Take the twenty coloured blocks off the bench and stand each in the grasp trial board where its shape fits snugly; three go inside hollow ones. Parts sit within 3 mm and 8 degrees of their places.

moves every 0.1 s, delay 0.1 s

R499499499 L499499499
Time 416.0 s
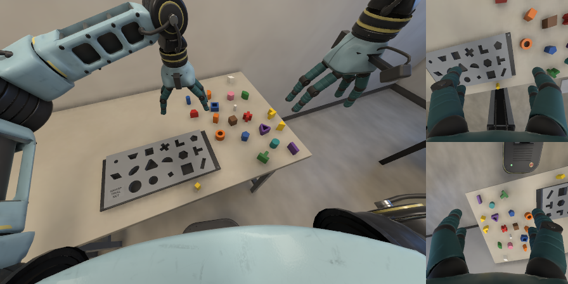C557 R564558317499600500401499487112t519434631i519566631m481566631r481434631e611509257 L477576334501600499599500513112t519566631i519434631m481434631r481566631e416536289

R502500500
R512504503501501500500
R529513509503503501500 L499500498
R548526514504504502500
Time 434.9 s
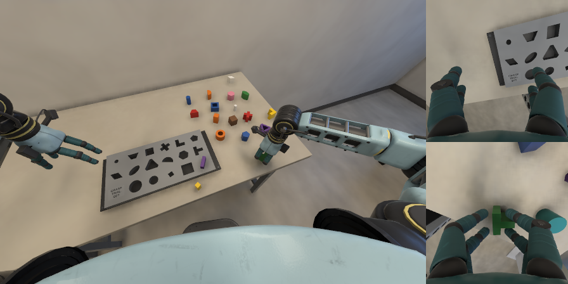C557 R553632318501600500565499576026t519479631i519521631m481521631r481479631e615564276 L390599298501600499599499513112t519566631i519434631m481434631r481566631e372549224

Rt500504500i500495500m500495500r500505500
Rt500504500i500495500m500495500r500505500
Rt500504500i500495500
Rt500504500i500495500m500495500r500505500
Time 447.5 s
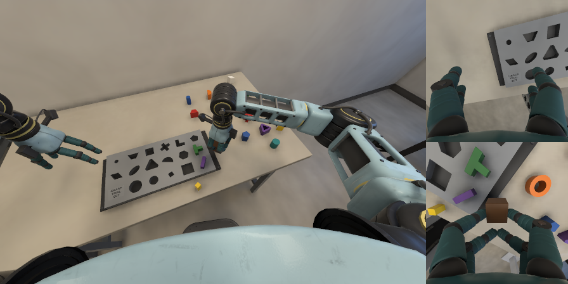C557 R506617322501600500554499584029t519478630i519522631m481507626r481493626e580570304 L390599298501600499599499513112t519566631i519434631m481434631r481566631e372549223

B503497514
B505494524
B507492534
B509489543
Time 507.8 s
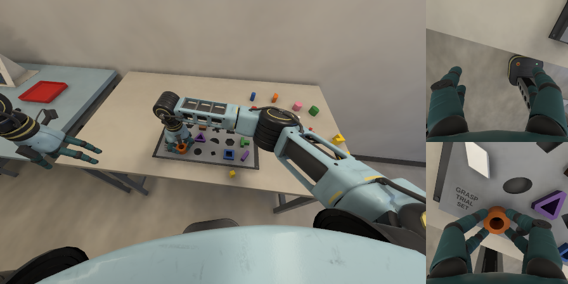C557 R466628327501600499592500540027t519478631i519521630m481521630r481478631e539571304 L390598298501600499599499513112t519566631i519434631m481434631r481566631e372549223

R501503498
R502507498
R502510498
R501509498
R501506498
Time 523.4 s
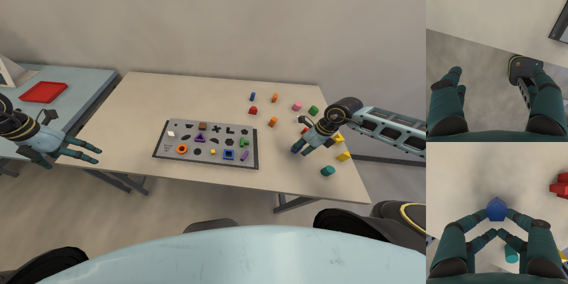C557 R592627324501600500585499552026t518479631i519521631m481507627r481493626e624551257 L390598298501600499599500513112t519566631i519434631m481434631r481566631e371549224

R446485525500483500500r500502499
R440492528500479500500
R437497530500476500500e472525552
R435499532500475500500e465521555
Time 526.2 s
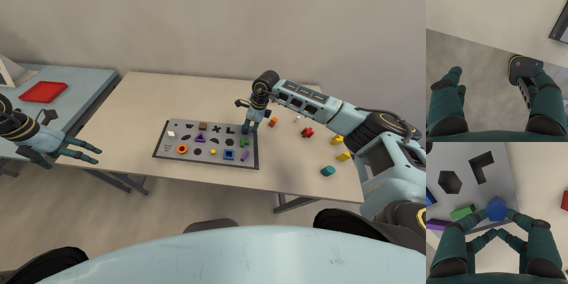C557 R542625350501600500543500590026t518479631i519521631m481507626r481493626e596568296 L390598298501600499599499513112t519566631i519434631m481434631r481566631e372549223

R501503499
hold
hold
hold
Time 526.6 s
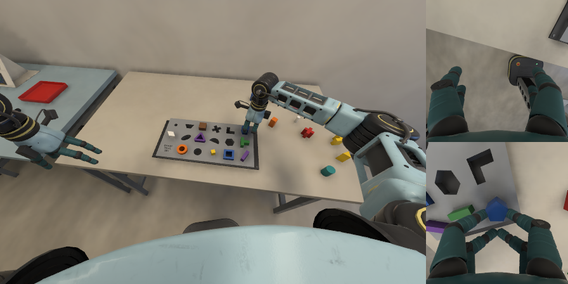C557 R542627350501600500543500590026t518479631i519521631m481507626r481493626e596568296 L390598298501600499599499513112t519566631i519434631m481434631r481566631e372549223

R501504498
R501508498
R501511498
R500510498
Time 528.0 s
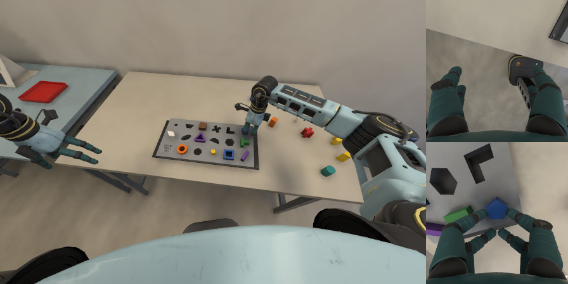C557 R542629350501600500544500590034t518475631i519525631m481510627r481490627e596569295 L390598298501600499599499513112t519566631i519434631m481434631r481566631e372549223

R546477494501509500500m500515504r500485504
R562484491501513500500r500490502
R571491489501517500500m500506501
R576496489500521500500
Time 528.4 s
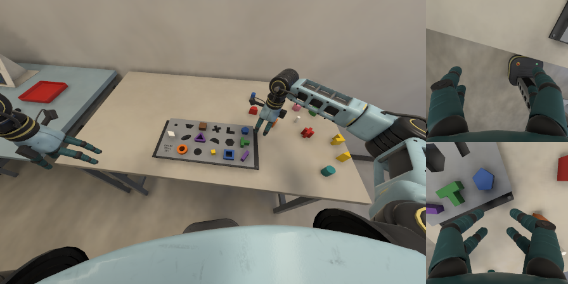C557 R560622348501600501555499583042t518471632i519529631m481526631r481473631e608564287 L390598298501600499599499513112t519566631i519434631m481434631r481566631e372549223

R577499489500523500500
R576501490499525500500
R575502490500526500500r500499500
R575501490500527500500
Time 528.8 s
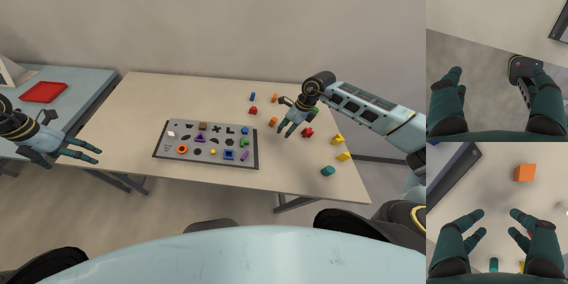C557 R583622345501600500573499568041t518471632i519529631m481528631r481472631e615561277 L390598298501600499599499513112t519566631i519434631m481434631r481566631e372549224

R576499490500527499500
R576498489500527499500
R575499488500526499500
R577500486500524499500
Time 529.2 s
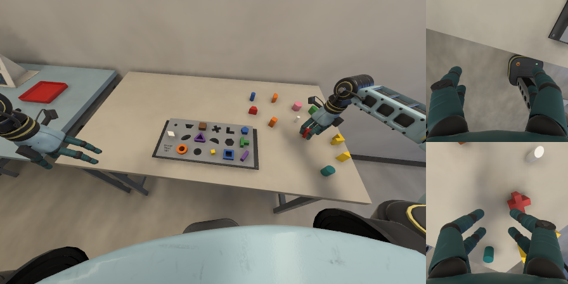C557 R611622342501600500592499538041t518471632i519529631m481528631r481472631e621556266 L390598298501600499599499513112t519566631i519434631m481434631r481566631e371549224

R577501485500522500500
R571501484500519499500
R559501485500515499500
R544502489500510499500
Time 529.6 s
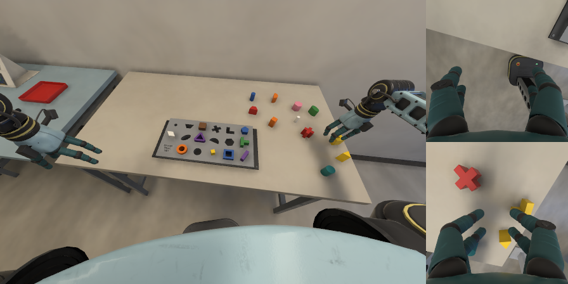C557 R635622337500600499599500516041t518471632i519529631m481528631r481472631e623554262 L390598298501600499599499513112t519566631i519434631m481434631r481566631e371549224

R531503492500506499500
R519504496500503499500
R511503498
hold
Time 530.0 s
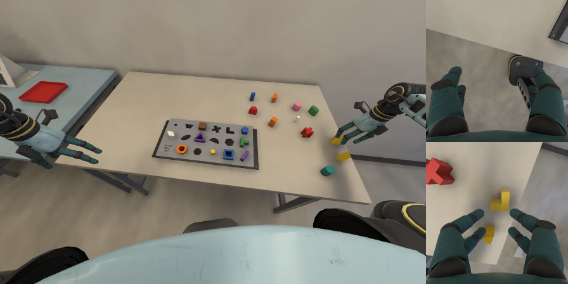C557 R643624335500600499599500511041t518471632i519529631m481528631r481472631e623554263 L390598298501600499599500513112t519566631i519434631m481434631r481566631e371549224

hold
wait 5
R499499499
hold
hold
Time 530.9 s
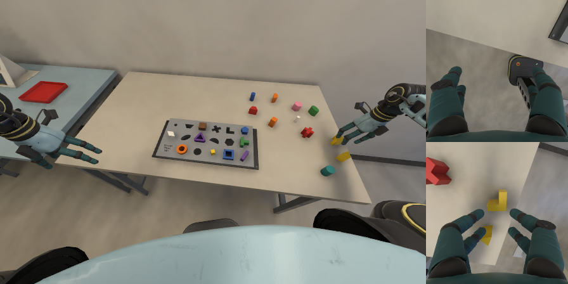C557 R644624335501600499599499511041t518471632i519529631m481528631r481472631e622554263 L390598298501600499599500513112t519566631i519434631m481434631r481566631e371549224

R499499499
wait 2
R500503499t500495499i500505500m500505500r500495500
R500507500500501500500
R499514500m500505500
R498518500
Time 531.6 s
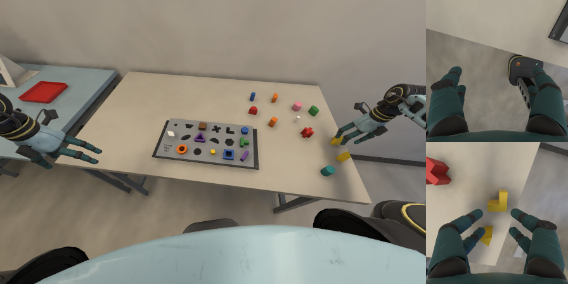C557 R644625335501600499599499510047t518468631i519531631m481531631r481469631e622555263 L390598298501600499599500513112t519566631i519434631m481434631r481566631e371549224

R499518499
R500515498
R500509498
hold
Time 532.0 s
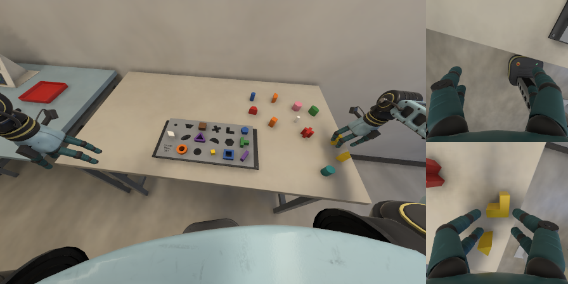C557 R643631335501600499600499510051t518466631i519533631m481533631r481467631e622556264 L390598298501600499599500513112t519566631i519434631m481434631r481566631e371549224

hold
hold
Rt500506500i500494500m500494500r500506500
Rt500512500i500488500m500488500r500512500
R500499500i500488500m500488500
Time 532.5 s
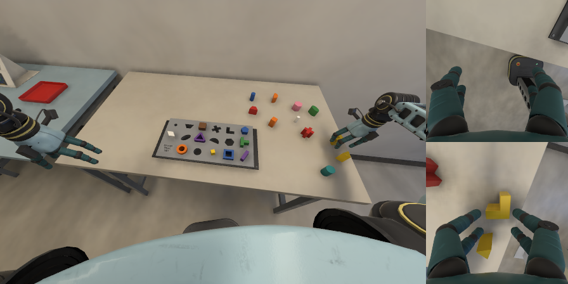C557 R643632335501600499600499510050t518467631i519533631m481533631r481468631e622557264 L390598298501600499599500513112t519566631i519434631m481434631r481566631e371549224

Rt500502500i500495499m500495499r500505499
Rt500505499i500490497m500492498r500508498
R500500499t500509497i500484495m500487496r500513496
Rt500511497m500487496r500513496
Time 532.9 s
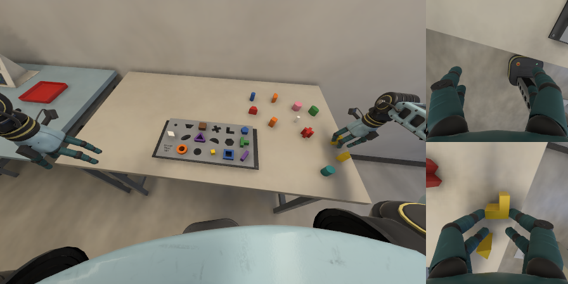C557 R643632336501600499600499510034t518474631i519525631m481521630r481479630e622557265 L390598298501600499599500513112t519566631i519434631m481434631r481566631e371549224

R500499499t500512496i500483495m500489496r500511496
R500497499t500512497r500506498
R500488499i500482495m500497499
R498477498
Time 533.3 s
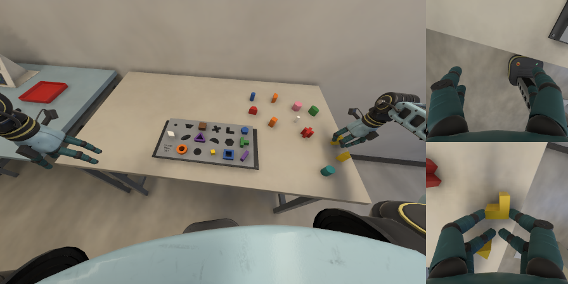C557 R644632336501600499600499510033t518476630i519525631m481509626r481491626e622557265 L390598298501600499599500513112t519566631i519434631m481434631r481566631e371549224

R486464499500503500500
R470457501500507500500
R447464505500514500500
R430476509500521500500
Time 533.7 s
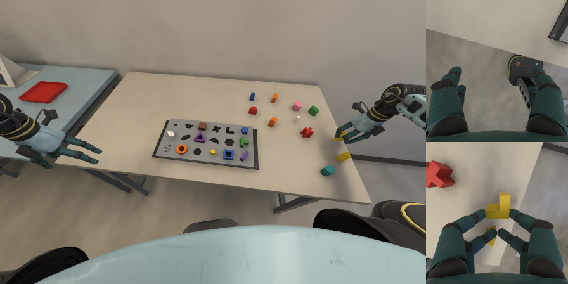C557 R640622336501600499600499507033t518476630i519525631m481508626r481492626e623554262 L390598298500600499599500513112t519566631i519434631m481434631r481566631e371549224

R420488512500527501500
R417495514500531501500
R414499514500534501500e491510525
R413501513500536501500
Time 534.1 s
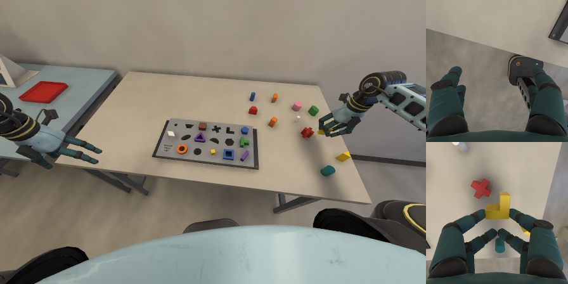C557 R616616339501600499598499480033t518476630i519525631m481508626r481492626e622554263 L390598298501600499599500513112t519566631i519434631m481434631r481566631e371549224

R412500512500538501500
R411500512500540501500
R413499513500541501500
R414500512500542501500
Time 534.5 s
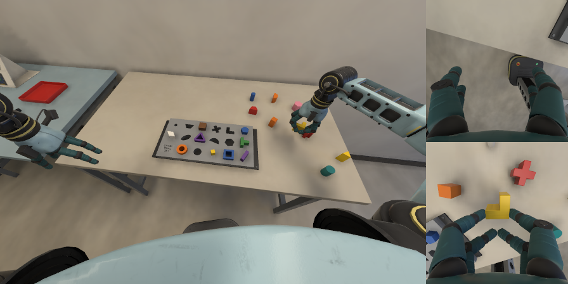C557 R587617344501600499581499441033t518476630i519525631m481508626r481492626e617559274 L390599298500600499599500513112t519566631i519434631m481434631r481566631e371549224

R417500510500541500500
R418500508501540500500
R418499508501539500500
R418500510501537501500
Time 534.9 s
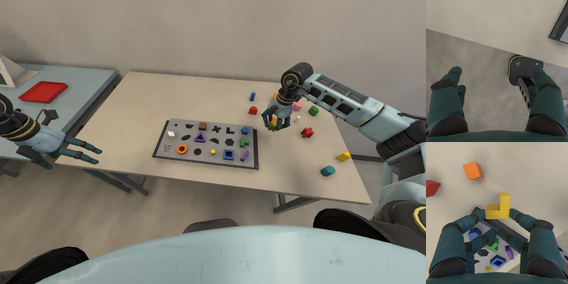C557 R559617347500600499545499411033t518476630i519525631m481508626r481492626e606565288 L390599298500600499599500513112t519566631i519434631m481434631r481566631e372549223

R417499512500534501500e441508539
R417500513500530501500
R425506511501524501500
R437514508501519500500
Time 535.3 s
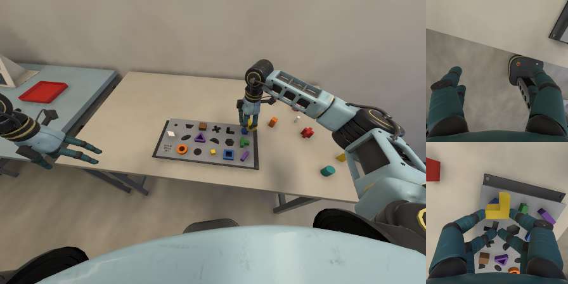C557 R531617351500600498506498400033t518476630i519525631m481508626r481492626e588568301 L390599298500600499599500513112t519566631i519434631m481434631r481566631e372549223

R457519505501512500500
R475520503501507501500
R489516502501503501500
R497511501
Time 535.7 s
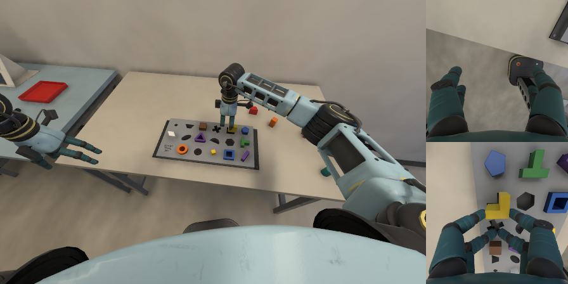C557 R514622354500600498489498401033t518476630i519525631m481508626r481492626e573571306 L390599298501600499599499513112t519566631i519434631m481434631r481566631e372549223

hold
hold
hold
hold
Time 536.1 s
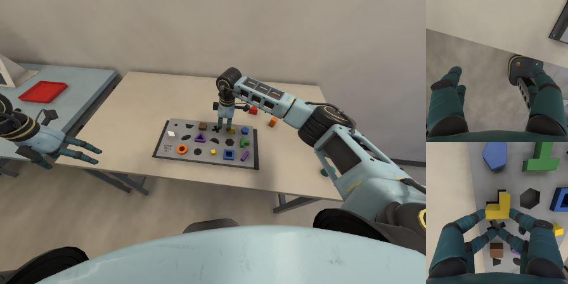C557 R512625354499600499488499401033t518476630i519525631m481508626r481492626e571572306 L390599298501600499599499513112t519566631i519434631m481434631r481566631e372549223

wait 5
R503499499
hold
hold
hold
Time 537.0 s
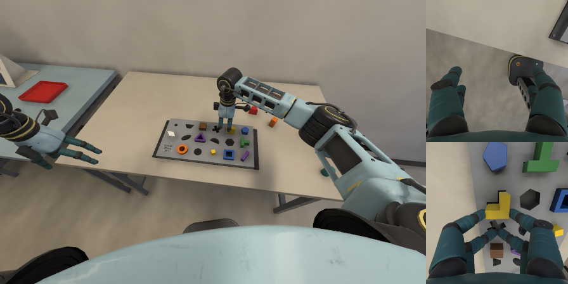C557 R513625354499600499488499401033t518476630i519525631m481508626r481492626e572572305 L390599298501600499599499513112t519566631i519434631m481434631r481566631e372549223

hold
R501500500499501499500
R501502501498501497500
R501504501
R501506500
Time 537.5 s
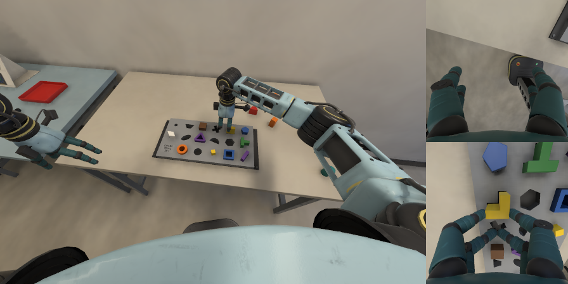C557 R513626355501600498487498401033t518476630i519525631m481508626r481492626e571572306 L390599298501600499599499513112t519566631i519434631m481434631r481566631e372549223

hold
hold
hold
hold
hold
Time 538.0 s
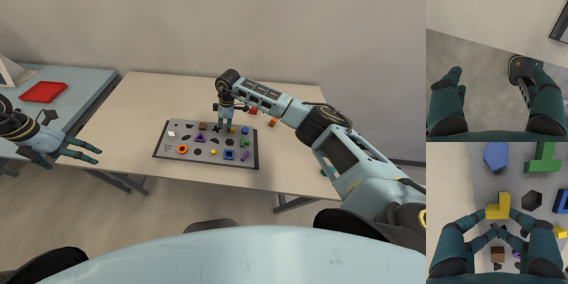C557 R513627355502600497487498401033t518476630i519525631m481508626r481492626e570572306 L390599298501600499599499513112t519566631i519434631m481434631r481566631e372549223

R502504500
R502508500
R502510500
R501509499
hold
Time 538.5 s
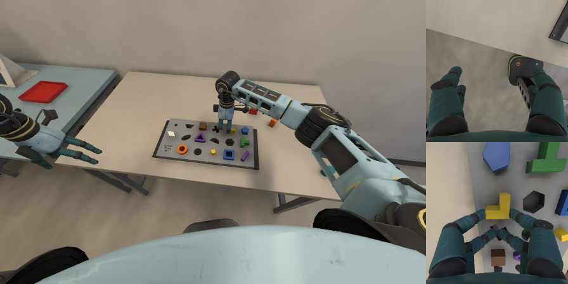C557 R513629355502600497487497401033t518476630i519525631m481508626r481492626e569573306 L390599298501600499599499513112t519566631i519434631m481434631r481566631e372549223

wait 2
Rt500508498i500486496
Rt500503499i500495499
R501499499t500499500i500501500m500501500r500499500
R502496500t500497500i500503500m500503500r500497500
R504489500t500495500i500505500m500506501r500494501
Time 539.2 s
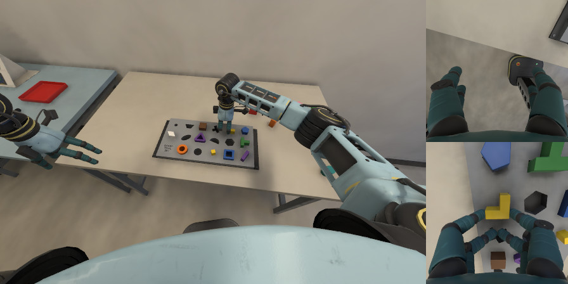C557 R513631355502600497487498401035t518475630i519526631m481509626r481492626e569573306 L390599298501600499599499513112t519566631i519434631m481434631r481566631e372549223

R508480501500498500500t500491501i500508500m500517504r500483504
R521473503501493501500t500494501i500506500m500518504r500482504
R536470505501487502500t500498501i500502500m500516504r500484504
R554475507501478502500m500510502r500489502
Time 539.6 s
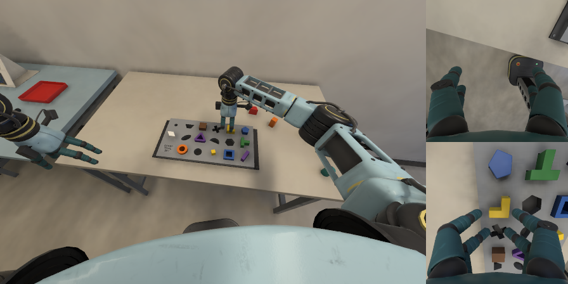C557 R517624356502600498491498400050t518467631i519533631m481523629r481477629e572571306 L390599298501600499599499513112t519566631i519434631m481434631r481566631e372549223

R566483509501471502500
R572492510500465502500i500499500
R574498511500462501500
R574500511500461500500m500501500
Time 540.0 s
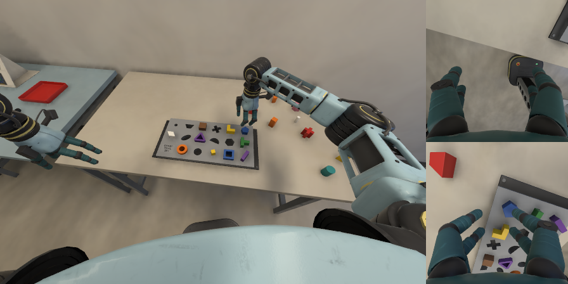C557 R538619359499600499524499403048t518469631i519532631m481530631r481470631e586567302 L390599298501600499599499513112t519566631i519434631m481434631r481566631e372549223

R573501510500462499500m500501500
R567502509500468499500r500499500
R558504507500475500500
R545507504500483500500
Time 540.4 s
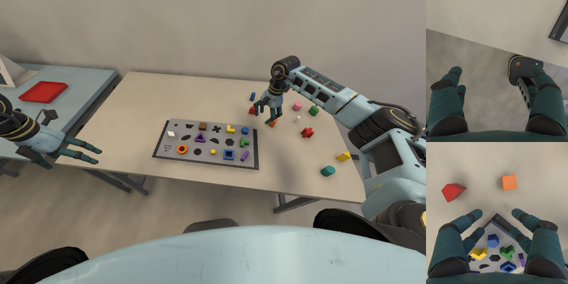C557 R561620363500600499561499421047t518469631i519532631m481531631r481469631e597565296 L390599298501600499599499513112t519566631i519434631m481434631r481566631e372549223

R532509502500489500500
R519509500
R509507499
R504504499
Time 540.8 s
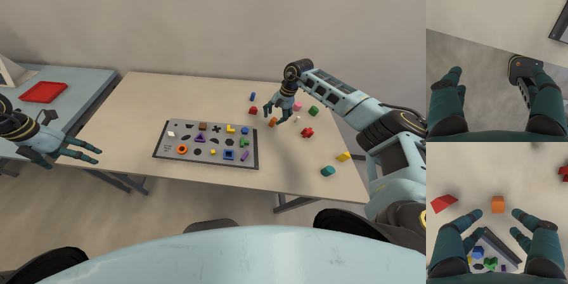C557 R571623364500600498571499429047t518469631i519532631m481531631r481469631e600564294 L390598298501600499599499513112t519566631i519434631m481434631r481566631e372549223

hold
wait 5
R499499499
hold
hold
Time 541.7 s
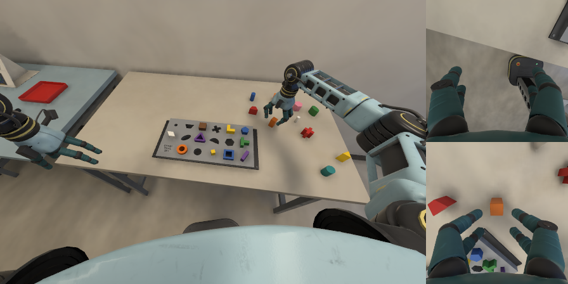C557 R572623364500600499571499429047t518469631i519532631m481531631r481469631e600565293 L390599298501600499599499513112t519566631i519434631m481434631r481566631e372549223

hold
R500502499t501504499i500495499m500496500r500504500
R499505498i500494499m500495499r500505499
R499510498t500504500i500496500m500497500r500504500
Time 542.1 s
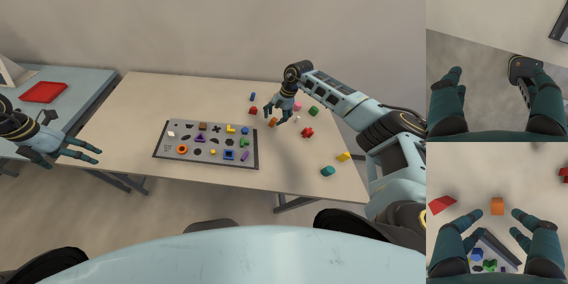C557 R571624364500600499571499429042t519471631i519529631m481529631r481471631e600565294 L390599298501600499599499513112t519566631i519434631m481434631r481566631e372549223

R499514498t500504499i500495499m500495499r500505499
R500515498t500500501i500500501m500500501r500499500
R500512498r500500501
R500507499t500499501r500499501
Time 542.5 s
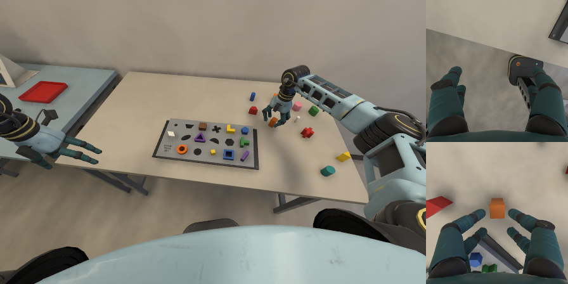C557 R571628364500600498571499429037t519473631i519526631m481526631r481473630e600566293 L390599298501600499599499513112t519566631i519434631m481434631r481566631e372549223

hold
hold
hold
Rt500507500i500493500m500493500r500506500
R501500498t500513500i500487500m500487500r500512500
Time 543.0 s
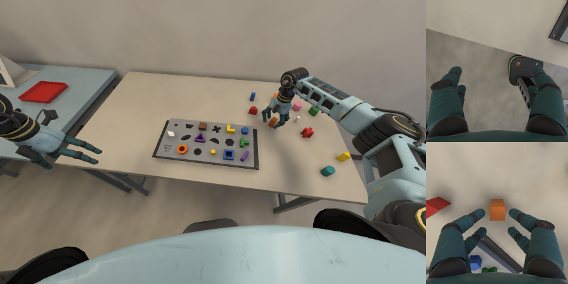C557 R571629364500600499571499429039t519473632i519528632m481527631r481473631e600567293 L390599298501600499599499513112t519566631i519434631m481434631r481566631e372549223

Rr500512500
Rt500505498i500493498m500493498r500506498
Rt500506497i500489496m500490496r500509497
Rt500510495i500483493m500487494r500513494
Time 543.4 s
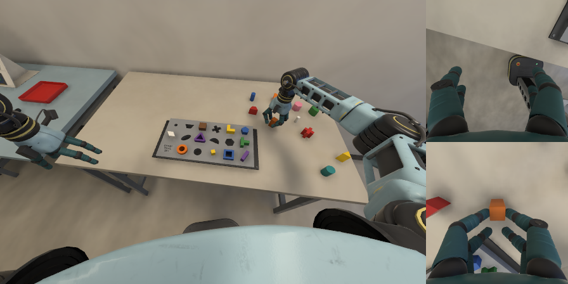C557 R571629364500600499571499429022t519482631i519520632m481516631r481484630e600567293 L390599298501600499599499513112t519566631i519434631m481434631r481566631e372549223

Rm500488495
Rt500511496i500482493m500491496r500509496
R500497499m500496498
R500488498r500504499
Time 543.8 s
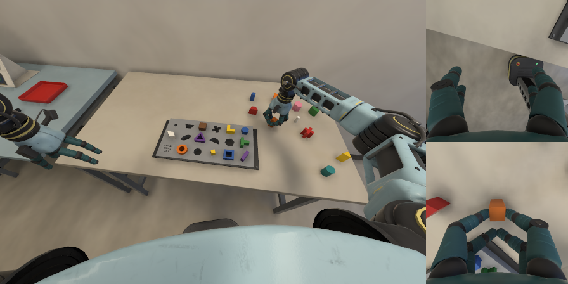C557 R571630364500600499571499429020t519483630i519519631m481506627r481493627e600567293 L390599298501600499599499513112t519566631i519434631m481434631r481566631e372549223

R499478496
R490468489501497500500
R478464479500494500500
R463471467500489499500
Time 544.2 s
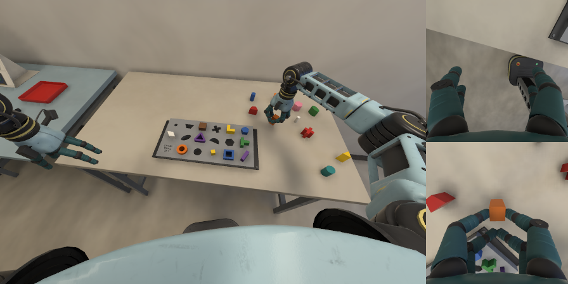C557 R569622362500600499572500430020t519483630i519519631m481506627r481493627e601565292 L390599298501600499599500513112t519566631i519434631m481434631r481566631e372549223

R452481457499485499500
R443490451499480500500
R439495448499477501500
R437497446499475501500
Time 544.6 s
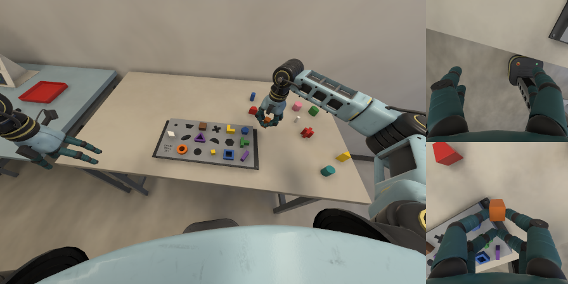C557 R554616349501600500583499444020t519483630i519519631m481506627r481493627e604563291 L390599298501600499599499513112t519566631i519434631m481434631r481566631e372549223

R437499445499474500500
R438500445499475500500
R440501446499477501500
R446502450499480501500
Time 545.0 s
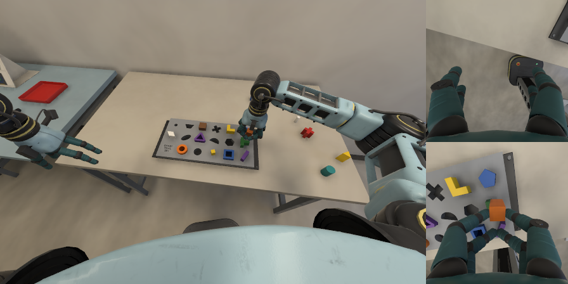C557 R533616332502600500595499470020t519483630i519519631m481506627r481493627e600566293 L390599298501600499599499513112t519566631i519434631m481434631r481566631e372549224

R454504456499484501500
R465506466499489501500
R477508476499493500500
R487507486
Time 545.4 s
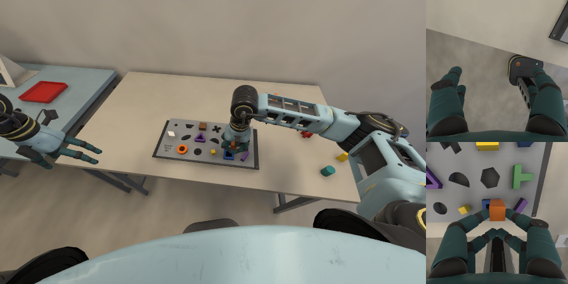C557 R519617318501600500599499487020t519483630i519519631m481506627r481493627e593569298 L390599298501600499599499513112t519566631i519434631m481434631r481566631e372549224

R495506492
R498504496
R500502498500500501500
hold
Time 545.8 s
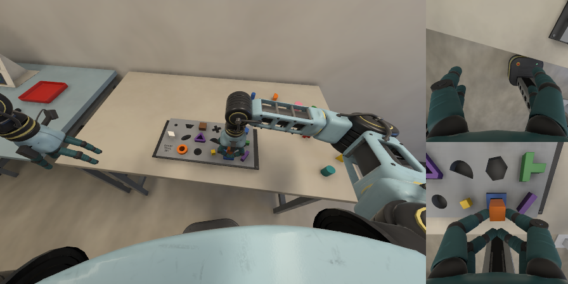C557 R516619316501600499599499489020t519483630i519519631m481506627r481493627e590571299 L390599298501600499599499513112t519566631i519434631m481434631r481566631e372549223

hold
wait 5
R502500499
hold
hold
